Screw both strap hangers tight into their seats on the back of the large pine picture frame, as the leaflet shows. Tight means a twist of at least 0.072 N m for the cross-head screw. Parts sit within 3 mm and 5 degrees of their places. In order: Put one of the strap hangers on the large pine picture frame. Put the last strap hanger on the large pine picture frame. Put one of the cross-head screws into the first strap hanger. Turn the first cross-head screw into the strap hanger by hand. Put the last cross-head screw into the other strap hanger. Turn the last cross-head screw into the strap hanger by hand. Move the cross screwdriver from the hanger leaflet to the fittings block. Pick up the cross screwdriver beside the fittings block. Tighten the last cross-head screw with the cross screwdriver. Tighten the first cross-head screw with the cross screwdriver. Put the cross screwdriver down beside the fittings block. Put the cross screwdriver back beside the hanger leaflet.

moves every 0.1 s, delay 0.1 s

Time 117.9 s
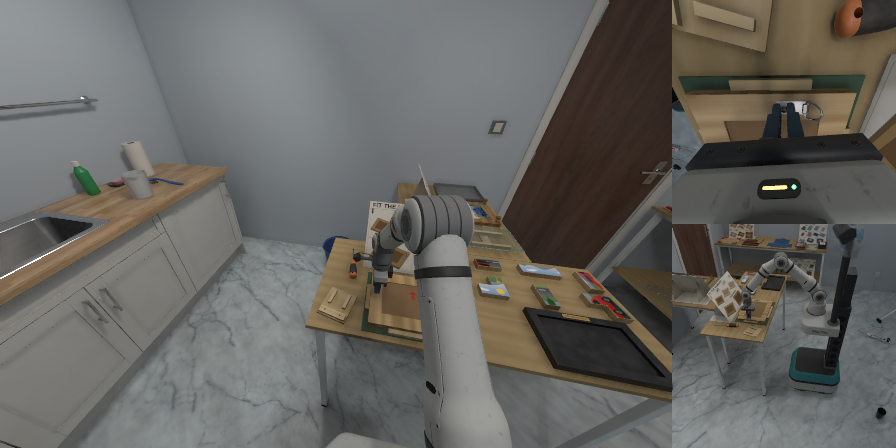C533 R542675398500600500523500597008e545553330

R500499500500532500500
R500499500500532499500
R500499500500532499500
R500499500500532500500
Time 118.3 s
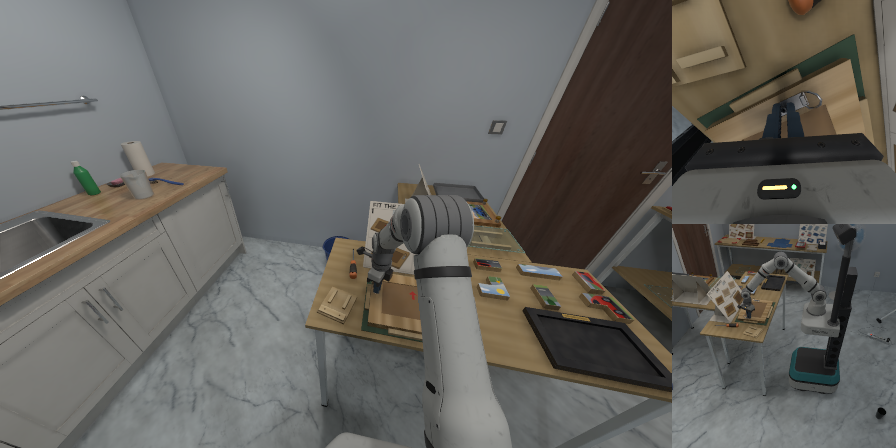C533 R543675398500600499569500572008e545553330

R500499500501532500500
R500499500501527500500
R500499500500515500500
hold
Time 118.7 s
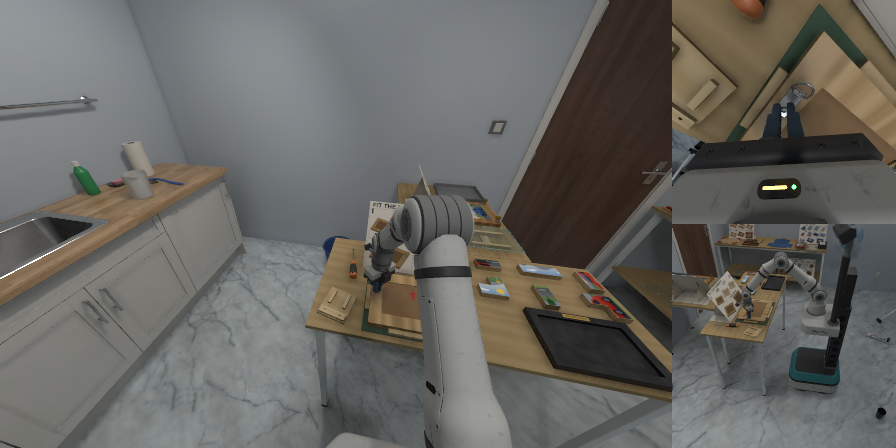C533 R542675397500600500588500548008e545552330

hold
R500500500500500500507
hold
hold
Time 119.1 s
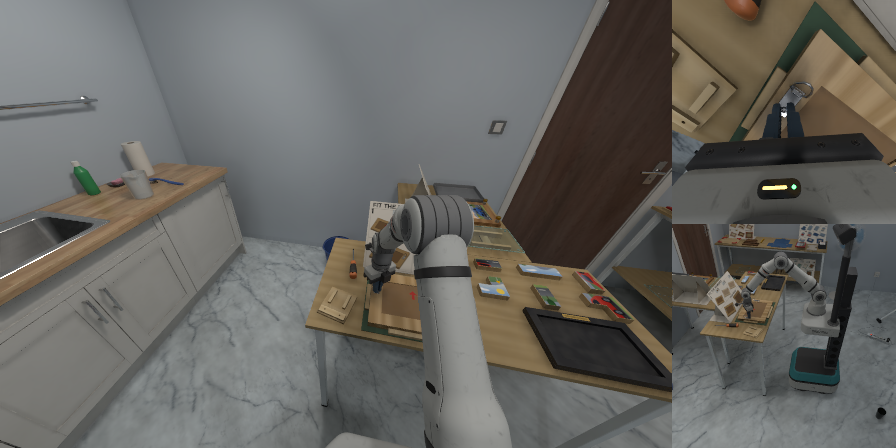C533 R542675398500600499588500548010e545553330

hold
hold
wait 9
R500499500500495500500
R500499500500483500500
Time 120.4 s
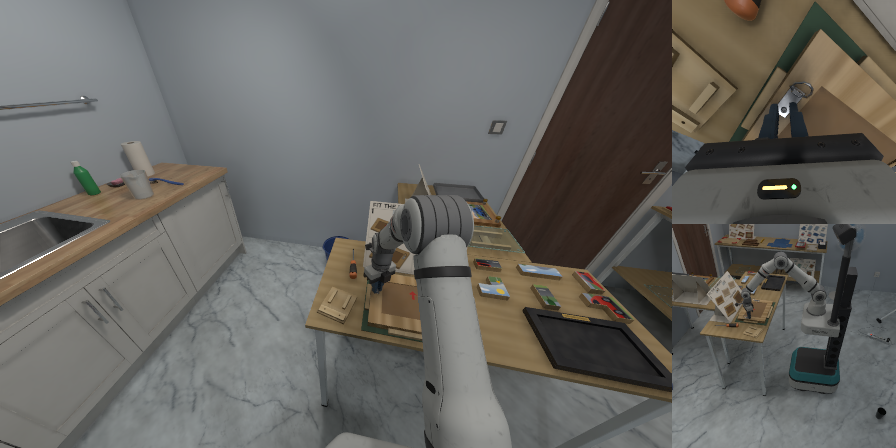C533 R542675398500600499588500548015e545553330

R500500500500473500500
R500500499500469500500
R500500499500468500500
R500499500500468500500
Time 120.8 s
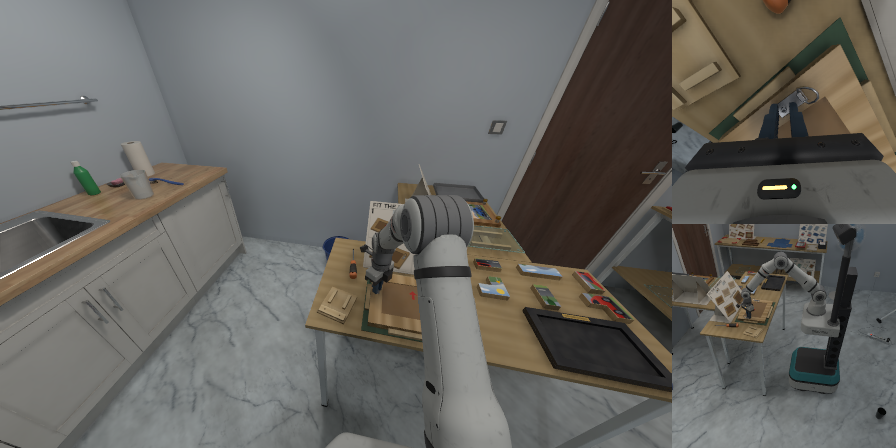C533 R543675397500600500563500577015e545552330

R500500500500468500500
R500500500500468500500
R500500499500468500500
R500499500500468500500
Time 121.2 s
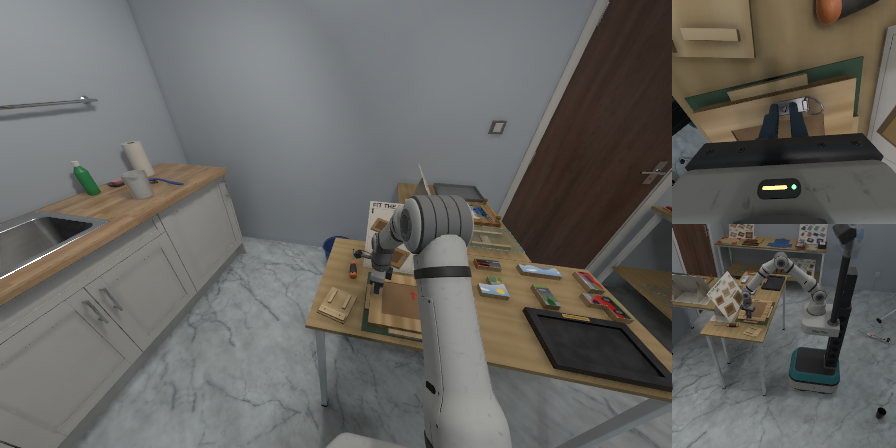C533 R542675398501600500516500599015e544552330

R500500500500468500500
R500500500500468500500
R500500500500469500500
R500499500500469500500
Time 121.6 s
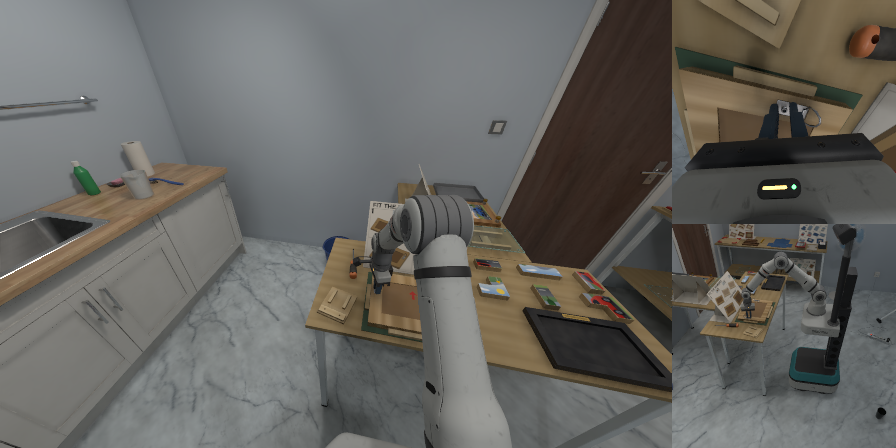C533 R542675398501600500475500597015e544552330

R500500500500468500500
R500500500500468500500
R500500500500468500500
R500499500500468500500
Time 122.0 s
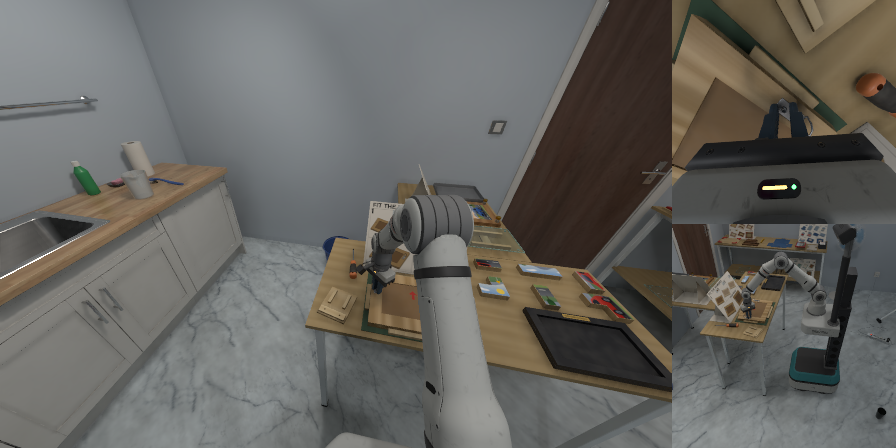C533 R542675398500600500430500572015e544552330

R500499500500468500500
R500500500500468500500
R501500500500468500500
R501500500500468500500
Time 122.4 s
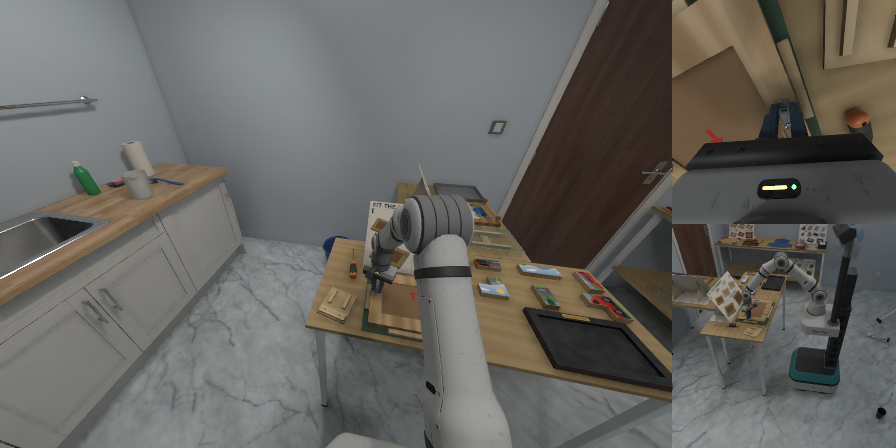C533 R542675398500600501408500538015e545552330

R500500500500468500500
R499500500500468500500
R499500500500468500500
R500499500500469500500
